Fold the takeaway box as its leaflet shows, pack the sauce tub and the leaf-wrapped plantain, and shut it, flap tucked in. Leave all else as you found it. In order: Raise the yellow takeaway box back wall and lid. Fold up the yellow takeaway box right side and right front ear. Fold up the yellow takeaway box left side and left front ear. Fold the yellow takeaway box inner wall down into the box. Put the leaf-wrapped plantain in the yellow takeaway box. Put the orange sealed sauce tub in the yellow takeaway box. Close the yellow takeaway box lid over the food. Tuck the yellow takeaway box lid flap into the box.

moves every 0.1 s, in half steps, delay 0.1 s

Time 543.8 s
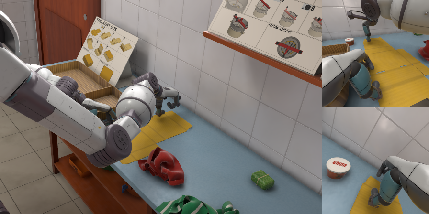C531 R526718615515598511578481560028t524524633i525592635m508554593e470674479 L456726570531586458419500441028t524475633i524408635m508446593e308677615

R520516518480500529500
R519522512481500525500
R512528508485500518500
R502530502
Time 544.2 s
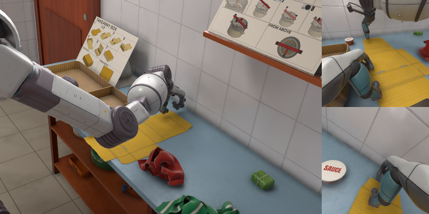C531 R529721617497600497579504561028t524524633i524592635m508554593e474665492 L456726570530586458419500442028t524475633i524408635m508446593e308677615

R492524493498500502500 Lt495501501
R487506488
R485494489
R485492489
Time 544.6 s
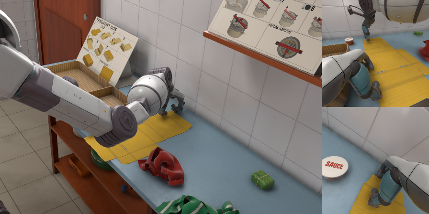C531 R527724616495600496579507561028t524524633i524592635m508554593e473665493 L456726570530586458419500442028t524475633i525408635m508446593e308677615

R486494491
R488498492i501496499 Lt496501502
R490504494i501494498
Ri501491498
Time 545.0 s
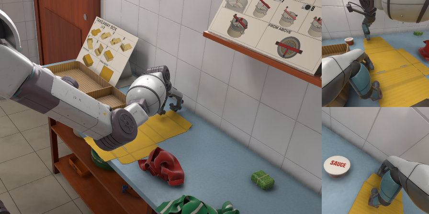C531 R525721614495600496579506561032t524524633i524599636m508554593e473667490 L456726570530586458419500442028t524476633i525408635m508446593e308677616

Ri501489497
Ri502487497
Ri502486497
Ri502485497 Lt497501502i499497502
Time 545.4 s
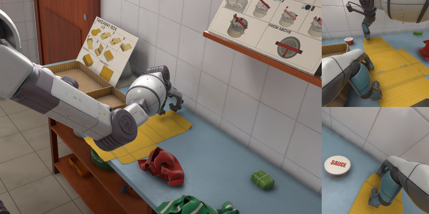C531 R525721614495600496579506561032t524524633i524599636m508554593e473667490 L456726570530586458419500442028t524476633i525408635m508446593e308677616

R498508498i502484496
R505508503i502483496
R514510509i503483495
R523512513498502502500i502484496
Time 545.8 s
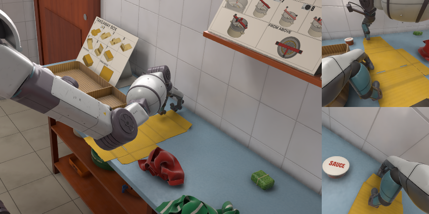C531 R526721615495600496579506561029t524524633i524593635m508554593e473666490 L456726570530586458419500442028t524475633i525408635m508446593e308676616

R525516513 Lt497501502
R516520507i501493498
R502524500i500499500e500500498
R490518494i499508503 Lt498501502
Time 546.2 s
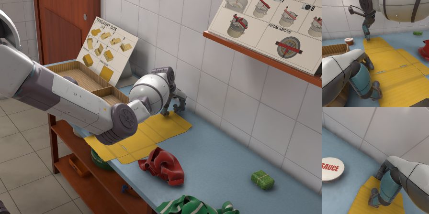C531 R530724617494600496580507560022t524524633i526580631m508554593e473664495 L456726570530586458419500442028t524475633i525408635m508446593e308677616

R485510489i498511503
R487506488i498511503
R492508492i499508502
R497508497i499506502
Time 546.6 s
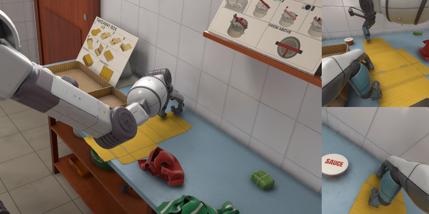C531 R527725615495600496580506560028t524524633i525590634m508554593e473666492 L456726570530586458418500442028t524475633i525408635m508446593e308676616

R500510498
Li498497501
Ri499503502
hold
R502506500 Lt498502501
R502500498i499502503
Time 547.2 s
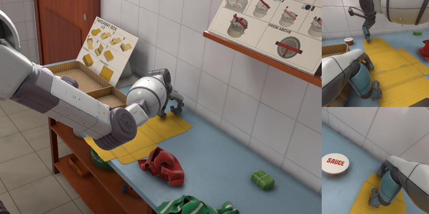C531 R526725614495600497580506560029t524524633i525593634m508554593e473666491 L456726570530586458418500442028t524475633i524408635m508446593e308676616

R499492496
R497484497 Lt499502502
R493480495502500498500i500499500
R490482494506500490500i500498498
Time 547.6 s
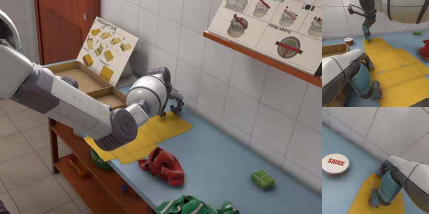C531 R526723613495600496580507560030t524524633i524595637m508554593e474667490 L456726570530586458418500442028t524476633i525408635m508446593e308676616

R490490492513500483500i501497498
R490496494517500476500
R490502494522500471500
R490506494524500468500
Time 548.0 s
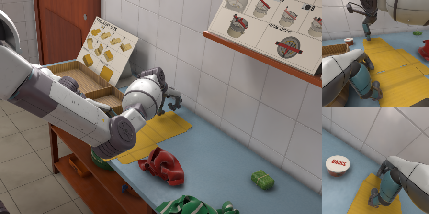C531 R524719612506600504580493560028t524524633i525592635m508554593e473670482 L456726570530586458418500442028t525476633i525408635m508446593e308676616

R502504502 Li498497502
R522494516497500503500e514482519
R537490527484500522500e531452557
R534500525480500529500
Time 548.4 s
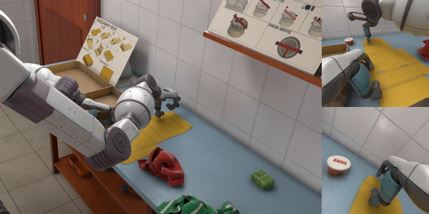C531 R525719613517598513578478559028t524524633i525592635m508554593e471674478 L456726570530586458418501442028t525475633i524408635m508446593e308676616

R522514518480500529500
R517524511481500525500
R510528506485500518500
R502530502
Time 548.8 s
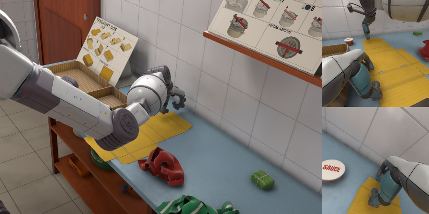C531 R529720616499600499580502560028t524524633i525592635m508554593e474665491 L456726570530586458418501442028t525476633i525409635m508446593e308676616

R493522495498500502500
R487508488
R485494487 Lt498501502i498496502
R483490489
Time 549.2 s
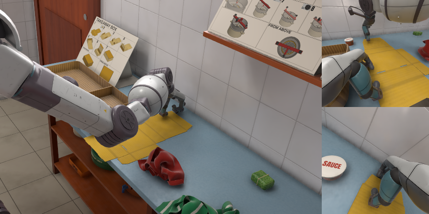C531 R528724615495600496580507560028t524524633i525592635m508554593e474665492 L456726570530586458418501442028t525476633i525409635m508446593e308676616

R486494491
R488500492i500495499 Lt499501502
R490504494i500492498
Ri501490498
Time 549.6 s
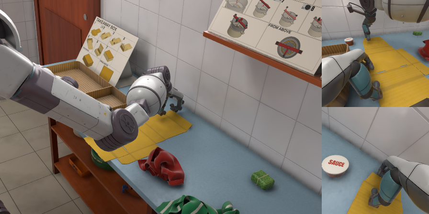C531 R525722613495600496580506560032t524524633i524599637m508554593e474666489 L456726570530586458418500442028t525476633i525409635m508446593e308676616

Ri502488497
Ri502486497
Ri502485496
Ri502484496
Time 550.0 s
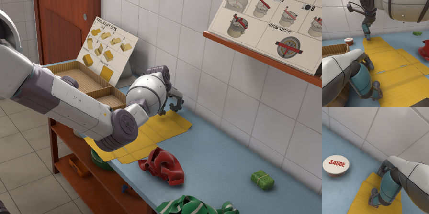C531 R525721613496600496580506560032t524524633i524599636m508554593e474666489 L456726570530586458418500442028t525476633i525409635m508446593e308676616

R495510497i502483496
Ri502482496
Ri503482495
R495512497i503481495
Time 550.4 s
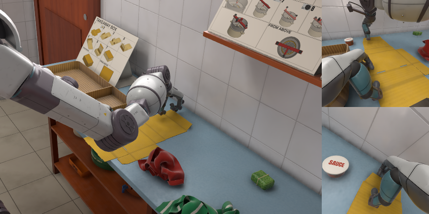C531 R526721613496600496580506560031t524524633i524597636m508554593e474666489 L456726570530586458418500442028t525476633i525409635m508446593e308676616

R502512502i503481495
R510512510i502481495 Lt498500501i498495501
R518516517
R520518518 Li498495502
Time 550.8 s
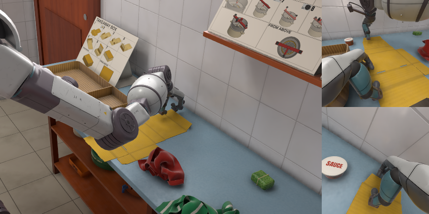C531 R527721614496600496580506560027t524524633i525589634m508554593e474665491 L455726570530586458418500442028t525476633i525408635m508446593e308676616

R511524512i501492498
R500526502i500497500e498500502
R490520492i498507503 Lt498501501
R487508488i498512504
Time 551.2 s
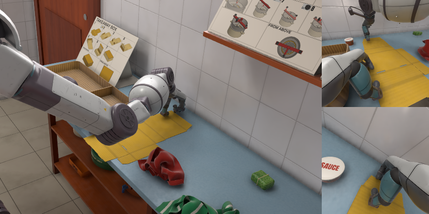C531 R529725616495600496580507560021t524524633i527578631m508554593e474664494 L455726570530586458418500442028t525475633i524408635m508446593e308677616

R487506488i498513503 Li498496502
R490506494i498511502
Ri499508502
Ri499507502
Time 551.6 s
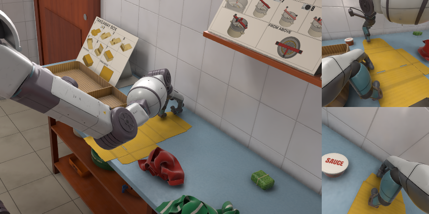C531 R526725614495600496580506560028t524524633i525591634m508554593e473666491 L455726570530586458418501442028t525475633i524408635m508446593e308677616

hold
Ri499505502
Lt498501502
R502506500
R502500498
R500492498i499503502
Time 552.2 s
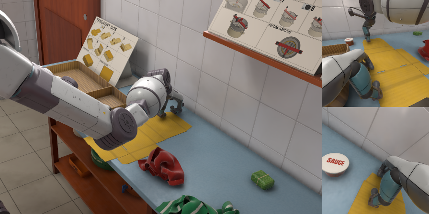C531 R526725614495600496580506560029t524524633i524593635m508554593e473666490 L455726570530586458418501442028t525475633i524408635m508446593e308677616

R498484498
R495478497502500498500i500499501 Lt498502501
R492482493507500492500i501496499
R490490492511500485500
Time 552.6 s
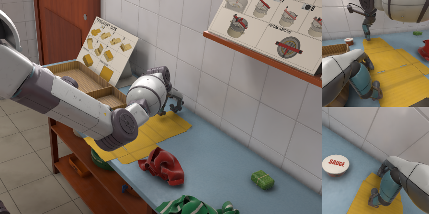C531 R525721613496600497580505560030t524524633i524596637m508554593e474666489 L455726570530586458418500442028t525475633i525408635m508446593e308676616

R488500492517500476500
R490502494522500471500 Lt498501502
R490508494524500468500
R503502503
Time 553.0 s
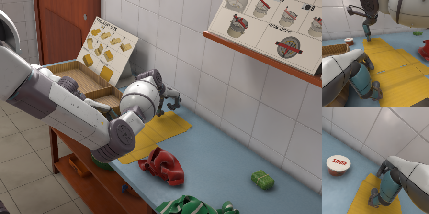C531 R524719612511599508579487559029t524524633i525592636m508554593e472672479 L456726570530586458418501442028t525476633i525409635m508446593e308677616

R520496516498500502500e512482520 Lt498501502
R537490527484500522500
R534500525478500529500
R522516518478500529500 Li499496502
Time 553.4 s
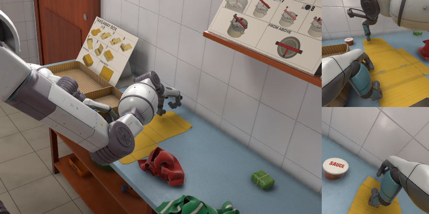C531 R527718614513599510579484559029t524524633i525592636m508554593e473670481 L456726570530586458418501442028t525476633i524408635m508446593e308676616

R515524513481500525500
R510528506487500517500
R502530500494500510500
R495522495
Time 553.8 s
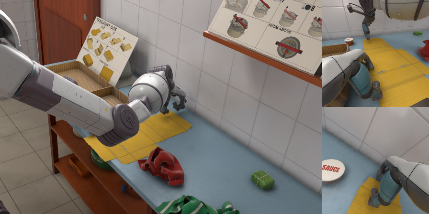C531 R529722616496600496580505560029t524524633i525592636m508554593e475663493 L456726570530586458418501442028t525476633i525408635m508446593e308676616

R490506490
R485494487 Lt497500501
R483492487 Li498496502
R486494491
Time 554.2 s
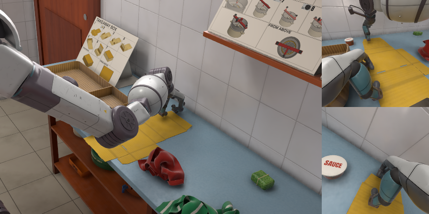C531 R526723614495600496580507560029t524524633i525592636m508554593e474666490 L456726570530586458418501442028t525476633i525408635m508446593e308676616

R492498493
R497502497
R500504500
hold
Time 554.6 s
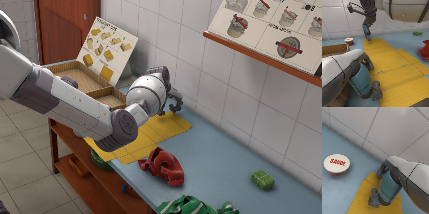C531 R525722613495600496580507560029t524524633i525592636m508554593e474666488 L455726570530586458419501442028t525475633i524408635m508446593e308677616

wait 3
R502508502
Li498497503
hold
hold
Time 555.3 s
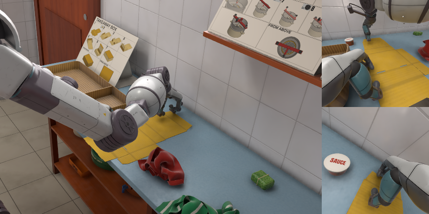C531 R524723613495600496580507560029t524524633i525592636m508554593e474667489 L456726570530586458419501442028t525476634i524408635m508446593e308677616

hold
Li498497502
R505504505 Lt497500500
R515504513
R523504522e507482523
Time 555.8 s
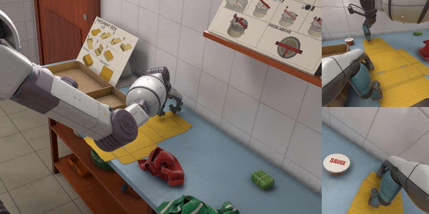C531 R525723613495600496580507560029t524524633i525592636m508554593e474666489 L456726570531586459419501442028t525476633i524408636m508446593e307677615

R528506525500498500500 Li499497501
R523514520
R508522508
R495522497
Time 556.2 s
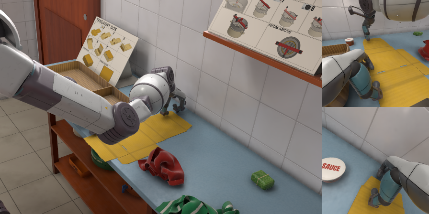C531 R529724617494600495579507561029t524524633i525592636m508554593e475663494 L456726570531586458419501442028t525476633i525408635m508446593e308677615

R487514488
R485510487 Lt498500501
R487510488i500499500
R492510493
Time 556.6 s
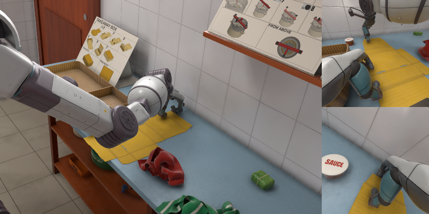C531 R527725615495600496579506561029t524524633i525593635m508554593e474665492 L456726570530586458419501442028t525476633i524408635m508446593e308677615

Ri500498500
Ri500497500
hold
Ri500496501 Lt498500501
Ri500495501
R497504497
R497498497i500495500 Li499497502
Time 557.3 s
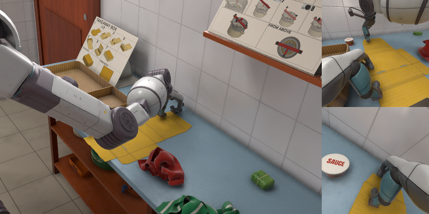C531 R526725615495600497579506561029t524524633i524594635m508554593e474666491 L456726570530586458418501442028t525476633i525408635m508446593e308677616

R497490495i501494499
R495482495i501493499
R490478492502500498500i501492498
R488482490505500493500i501491498
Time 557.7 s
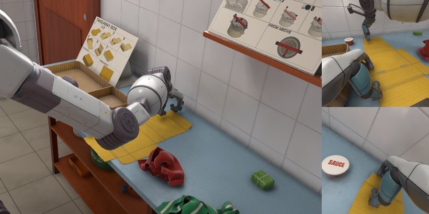C531 R526722614495600496579506561030t524524633i524595637m508554593e475665490 L456726570530586458418501442028t525476633i525408635m508446593e308677616

R485492489511500483500 Li498498502
R488502490517500476500i501491497
R486508491521500473500i501492497
R488510492521500473500 Lt498499501
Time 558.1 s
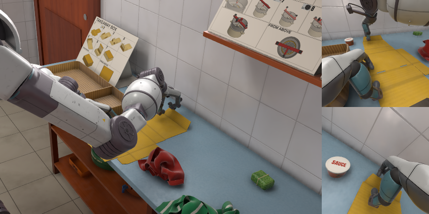C531 R524719613508599506579490560028t524524633i525592635m508554593e474669483 L456726570530586458418501442028t525476633i525408635m508446593e308677616

R489510494518500478500
R491510496511500485500e490518472
R493510497505500493500i500495499
Ri500496500
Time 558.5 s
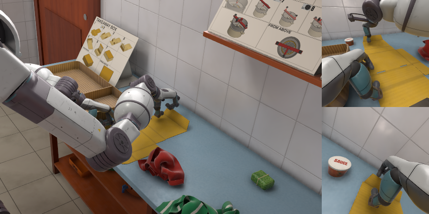C531 R523719612522596516577473558027t524524633i525590634m508554593e471675475 L455726570530586458418501442028t525475633i524408635m508446593e308677616

hold
hold
R498510500i500496500
hold
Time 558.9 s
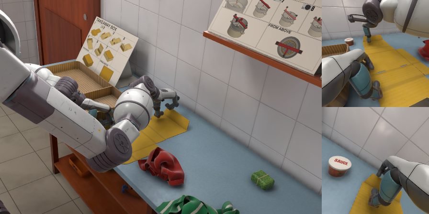C531 R523719612522596517577472558028t524524633i525590635m508554593e471675474 L455726570530586458418501442028t525475633i524408635m508446593e308677616

R496510499502498498500i500497500
R490510494506500490500
R495504495503500495500
R511496506490500512500
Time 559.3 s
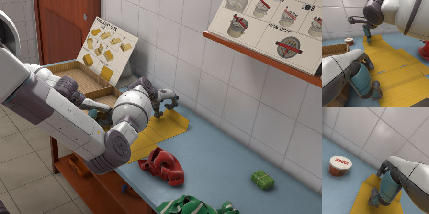C531 R522719612526595519576468557029t524524633i524593635m508554593e470676473 L456726570530586458418501442028t525475633i524408635m508446593e308677616

R529498518479500527500
R537506527476500532500 Lt498500501
R532522526476500532500i500499499
R527532521478500529500i500501499
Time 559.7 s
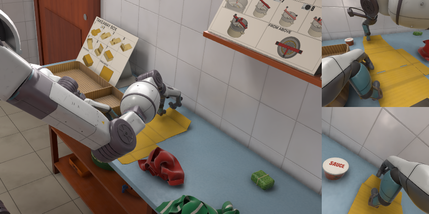C531 R527719615509599507579488560026t524524633i525588635m508554593e473671481 L456726570530586458418501442028t525475633i524408635m508446593e308677616

R518534515482500522500i500503500
R510528508489500515500 Lt497500501
R507518503495500507500i500502501e502486518
Re503492505
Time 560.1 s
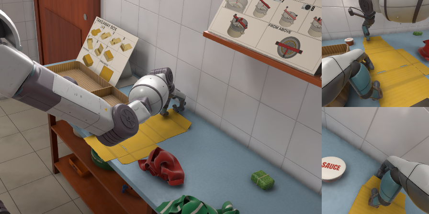C531 R529725617495600496579507560028t524524633i525591635m508554593e474664494 L456726570530586458419501442028t525475633i524408635m508446593e308677616

R504504499500500500500
R500506500
hold
hold
R502504502e516486497
